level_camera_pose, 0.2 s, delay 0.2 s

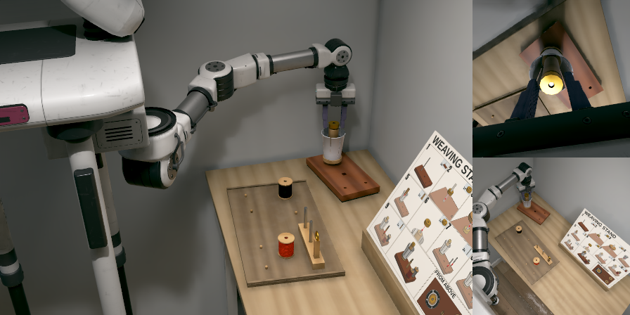R 259 856 1628, 0 100 0, 100 0 -7, 40. Base. Camera 1857, -2 51 86, 100 4 0
R565714657500600500600500493040 B500500500

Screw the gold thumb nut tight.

R565714657500600500568500574040
